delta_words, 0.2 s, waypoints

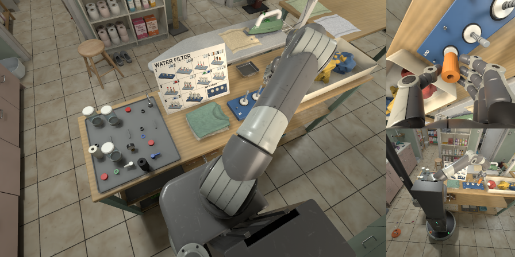R 465 758 757, 6 99 14, -92 0 38, 39, tips 0 -31 176, 30 28 178, 0 30 178, -30 27 178. Base. Head -26 60. Camera 895, 0 87 50, 100 0 0

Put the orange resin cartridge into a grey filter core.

R down 19 tipaway 0 close 15t500502500i500500500m500496499r500500500 B500500500
